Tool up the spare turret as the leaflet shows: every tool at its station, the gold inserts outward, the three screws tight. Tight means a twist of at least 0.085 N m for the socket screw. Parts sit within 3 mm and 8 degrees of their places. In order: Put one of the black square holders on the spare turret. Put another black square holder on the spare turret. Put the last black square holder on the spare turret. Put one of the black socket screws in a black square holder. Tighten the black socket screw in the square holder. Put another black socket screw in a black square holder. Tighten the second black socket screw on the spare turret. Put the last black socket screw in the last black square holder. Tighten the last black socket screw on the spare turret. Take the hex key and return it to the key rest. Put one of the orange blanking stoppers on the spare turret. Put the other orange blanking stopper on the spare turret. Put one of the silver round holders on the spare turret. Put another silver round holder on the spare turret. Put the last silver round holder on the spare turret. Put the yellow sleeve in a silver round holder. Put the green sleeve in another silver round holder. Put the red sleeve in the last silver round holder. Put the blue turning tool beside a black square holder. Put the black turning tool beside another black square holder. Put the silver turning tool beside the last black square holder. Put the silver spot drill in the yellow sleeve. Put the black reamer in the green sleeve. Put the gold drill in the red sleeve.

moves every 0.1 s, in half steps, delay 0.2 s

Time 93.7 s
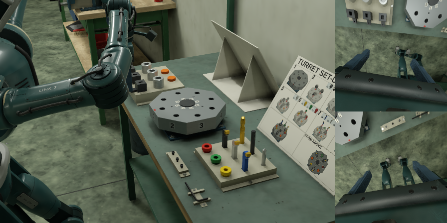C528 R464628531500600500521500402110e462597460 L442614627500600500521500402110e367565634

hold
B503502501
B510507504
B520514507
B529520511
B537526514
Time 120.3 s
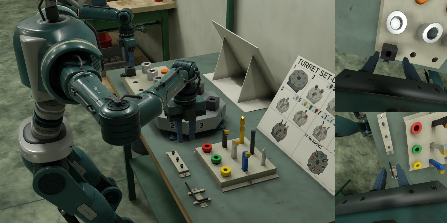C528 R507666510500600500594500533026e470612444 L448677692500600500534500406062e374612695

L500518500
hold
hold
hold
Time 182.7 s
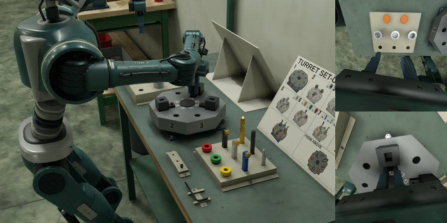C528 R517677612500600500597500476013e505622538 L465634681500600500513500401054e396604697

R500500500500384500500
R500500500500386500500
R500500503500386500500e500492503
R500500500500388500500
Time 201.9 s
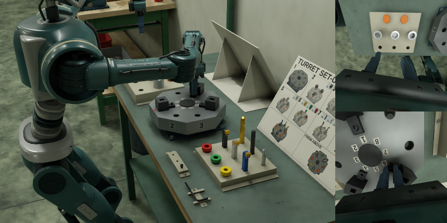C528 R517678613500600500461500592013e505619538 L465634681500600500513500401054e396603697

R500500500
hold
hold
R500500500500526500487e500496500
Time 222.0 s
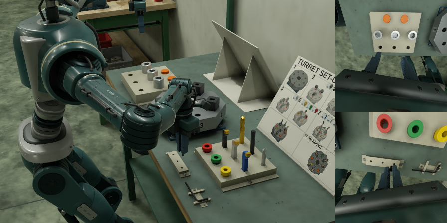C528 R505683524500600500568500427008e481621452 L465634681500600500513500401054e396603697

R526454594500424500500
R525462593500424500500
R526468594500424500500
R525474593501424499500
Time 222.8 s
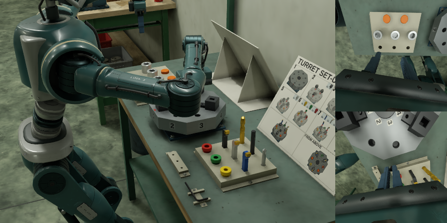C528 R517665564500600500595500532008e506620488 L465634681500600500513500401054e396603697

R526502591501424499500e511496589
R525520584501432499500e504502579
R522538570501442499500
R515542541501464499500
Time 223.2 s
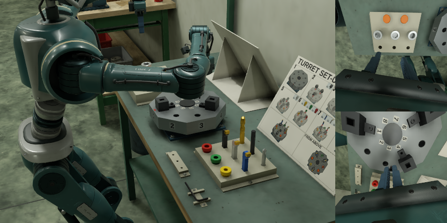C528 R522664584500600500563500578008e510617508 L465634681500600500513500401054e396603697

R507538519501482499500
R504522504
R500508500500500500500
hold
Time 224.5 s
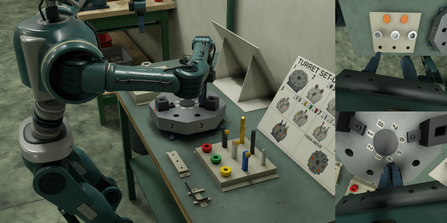C528 R525677592500600501543499590008e509623518 L465634681500600500513500401054e396603697

hold
R500504500500526500500
R500504500500554500500
R500504500500580500500
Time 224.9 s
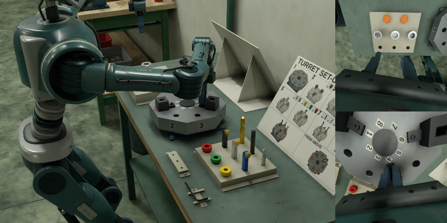C528 R525677592500600500545500589008e509623518 L465634681500600500513500401054e396603697

R500504500500598500500e500504500
R500504500500606500500
R500504500500610500500
R500502500500612500500
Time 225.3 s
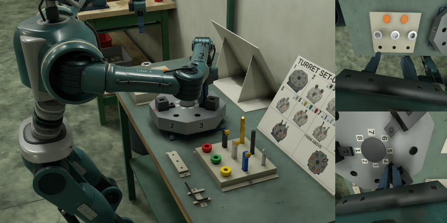C528 R525677592501600500589499546008e509624518 L465634681500600500513500401054e396603697

R500502500500610500500e499504499
R500502500500610500500
R500502500500608500500
R500502500500608500500
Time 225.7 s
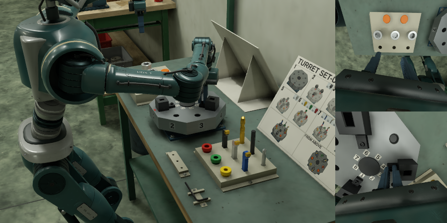C528 R525677592500600500594499467008e509625519 L465634681500600500513500401054e396603697

R500502500500610500500
R500502500500610500500e497508497
R500502500500610500500
R500500500500608500500
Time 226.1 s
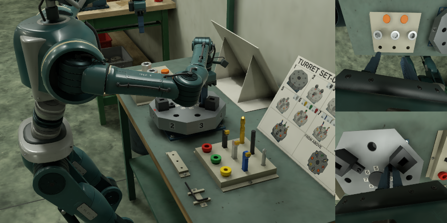C528 R525677592500600499540499408008e508628519 L465634681500600500513500401054e396603697

R500500500500608500500
R500500500500608500500
R499500499500610500500e497510497
R499500499500610500500
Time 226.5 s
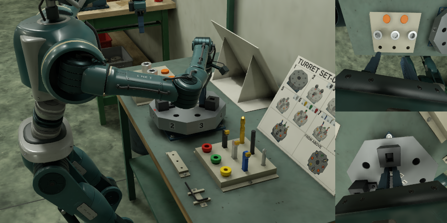C528 R525677592500600500462499408008e507630519 L465634681500600500513500401054e396603697

R499500499500606500500
R499500499500590500500
R499500499500566500500
R499500499500536500500
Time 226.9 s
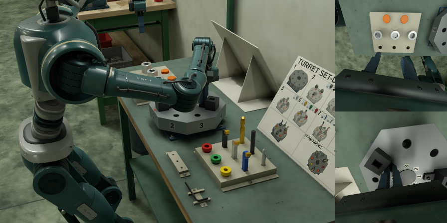C528 R524677592500600500407500463008e507633520 L465634681500600500513500401054e396603697

R499500499500512500500
hold
hold
R499500499500472500515e504488496
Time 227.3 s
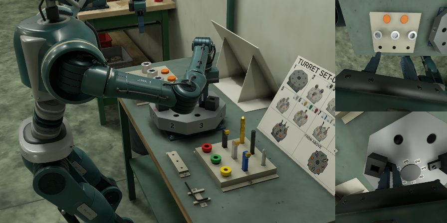C528 R524677592500600500401500485008e506635520 L465634681500600500513500401054e396603697

R499500499500442500505
R500500500500414500500
R503498503500394500500
R500500500500382500500
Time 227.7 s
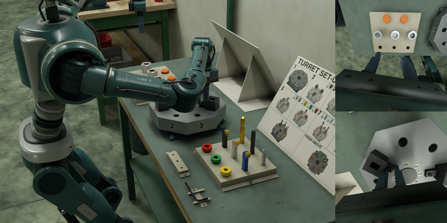C528 R524677592500600500409500459014e507633519 L465634681500600500513500401054e396603697

R499498499500382500500e504484496
R500498500500384500500
R501500501500382500500
R500500500500382500500e504484499
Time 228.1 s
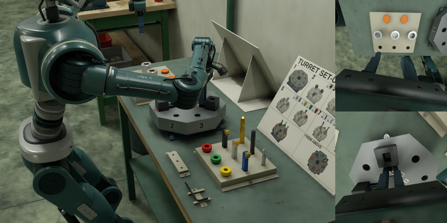C528 R524677592500600500472500404013e507631519 L465634681500600500513500401054e396603697

R500500500500384500500
R500500500500384500500
R501500501500384500500
R503500500500382500500
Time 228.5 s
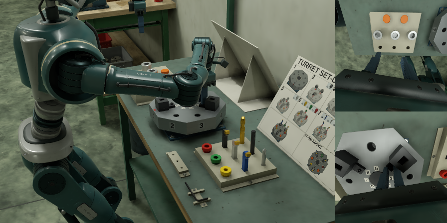C528 R524677592500600500555500417013e508628519 L465634681500600500513500401054e396603697

R500500500500382500500e503484497
R499500499500382500500
R500498500500382500500
R503500500500382500500
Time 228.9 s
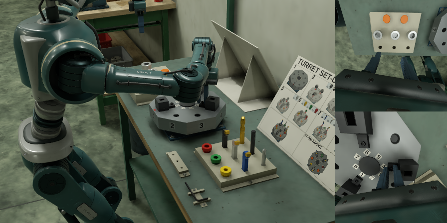C528 R525677592500600500599500489013e509626519 L465634681500600500513500401054e396603697

R501500501500384500500
R500500500500386500500e502488496
R500500500500382500500
R500500500500382500500
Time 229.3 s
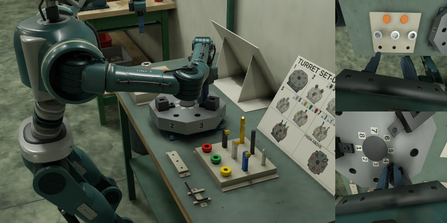C528 R525677592500600500572500569013e509624519 L465634681500600500513500401054e396603697

R500500500500386500500
R500500500500404500500
R500500500500430500500e501492501
R500500500500462500500
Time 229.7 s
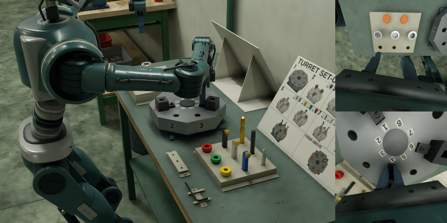C528 R525677592500600500496500600013e509622519 L465634681500600500513500401054e396603697

hold
R500500500500498500500
hold
hold
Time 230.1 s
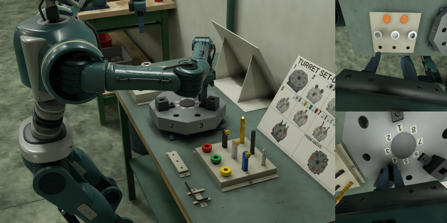C528 R525677592500600500471500596013e509621519 L465634681500600500513500401054e396603697

R500500500500528500486
R500500500500558500500
R500500500500586500500
R500500500500604500500e499504496
R500500500500614500500
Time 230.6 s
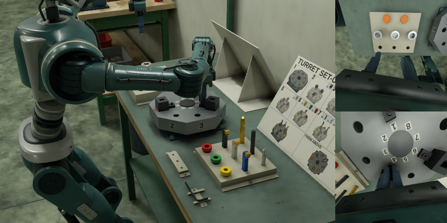C528 R525677592500600500492500600009e509622519 L465634681500600500513500401054e396603697

R500500500500616500500
R500500500500618500500
R500500500500618500500e500502500
R500500500500618500500
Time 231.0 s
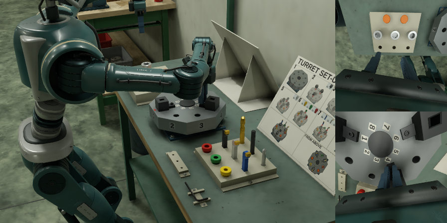C528 R525677592500600500567500574008e509623519 L465634681500600500513500401054e396603697

R500500500500616500500
R500500500500616500500
R500500500500618500500
R500500500500616500500e499508501
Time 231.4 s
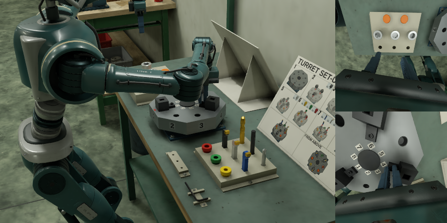C528 R525677592500600500600500496008e509625518 L465634681500600500513500401054e396603697

R500500500500616500500
R500500500500618500500
R500500500500616500500e499508501
R500500500500616500500
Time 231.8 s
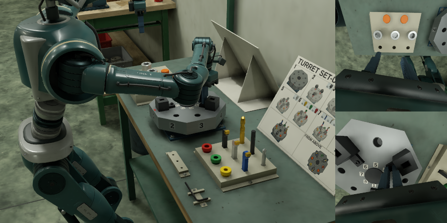C528 R525677592500600500561500421008e508627519 L465634681500600500513500401054e396603697

R500500500500616500500
R500500500500618500500
R500500500500614500500e497510503
R500500500500616500500
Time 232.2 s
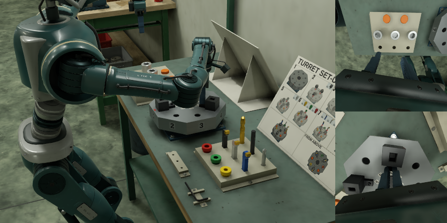C528 R525677592500600500478500402008e508630519 L465634681500600500513500401054e396603697

R500500500500614500500
R500500500500596500500
R500500500500570500500e499506501
R500500500500540500500
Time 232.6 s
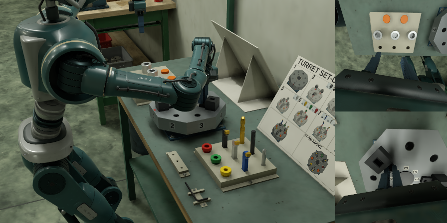C528 R524677592500600500412500453008e507633520 L465634681500600500513500401054e396603697

hold
hold
hold
R500500500500472500514
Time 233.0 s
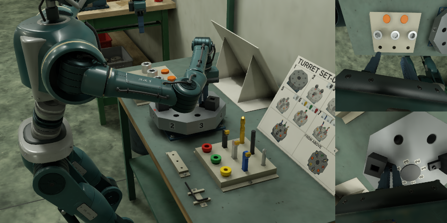C528 R524677592500600500401500485008e507634520 L465634681500600500513500401054e396603697

R500500500500442500505
R500500500500414500500
R499500501500394500500e504484499
R499500501500386500500
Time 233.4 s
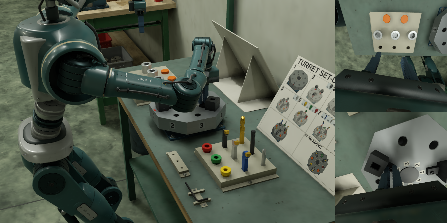C528 R524677592500600500406500465008e507633520 L465634681500600500513500401054e396603697

R500500500500382500500
R500502500500384500500
R500500500500384500500e504484499
R500500500500384500500
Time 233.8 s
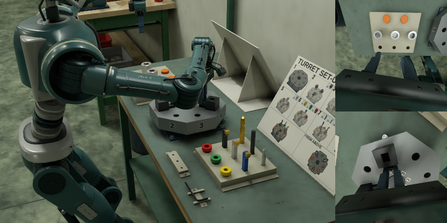C528 R524677592500600500463500407013e507630519 L465634681500600500513500401054e396603697

R500500500500382500500
R500500500499382501500
R500498500500382500500e504484502
R501500501500384500500
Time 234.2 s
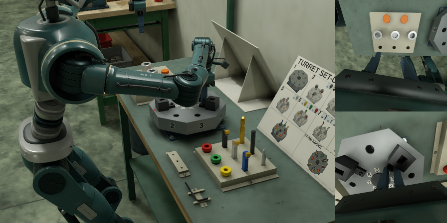C528 R525678592500600500547500412013e508628519 L465634681500600500513500401054e396603697

R500500500500382500500
R500500500500382500500
R500500500500382500500e501488499
R500500500500382500500
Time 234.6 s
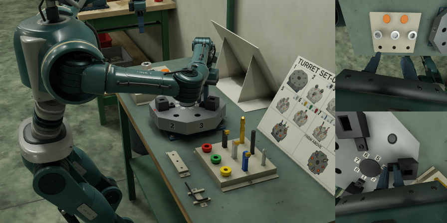C528 R525678592500600500598500480013e509626519 L465634681500600500513500401054e396603697

R500500500500384500500
R500502500500384500500
R500500500501382499500e503486497
R500498500501382499500
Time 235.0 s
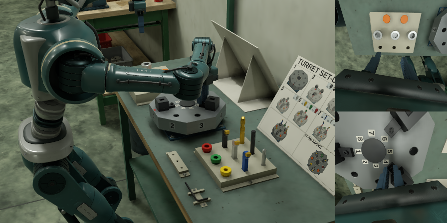C528 R525678592500600500578500562013e509624519 L465634681500600500513500401054e396603697

R501498499500386500500
R500500500500404500500
R500500500500428500500
R500500500500462500500
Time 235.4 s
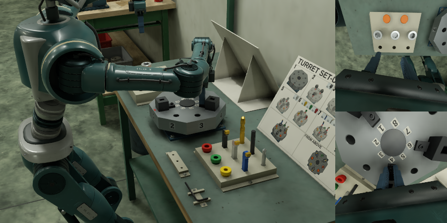C528 R525677592500600500503500600013e509622518 L465634681500600500513500401054e396603697

R501500499500488500500
R500500500500498500500
hold
R500500500500504500487
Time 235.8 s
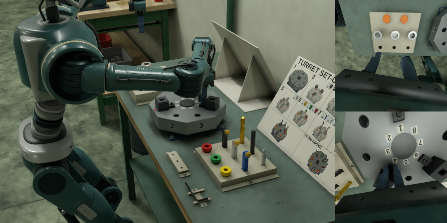C528 R524677592500600500469500595013e509622518 L465634681500600500513500401054e396603697

R500500500500528500500
R500500500500556500500
R500500500500584500500e500500500
R500502500500604500500
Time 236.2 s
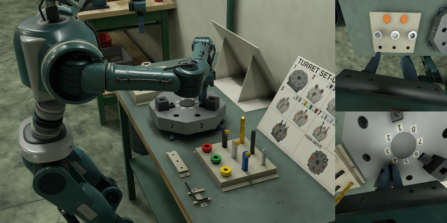C528 R525677592500600500477500597009e509622518 L465634681500600500513500401054e396603697

R500502500500616500500
R500502500500618500500
R500500500500618500500e499506499
R500500500500616500500
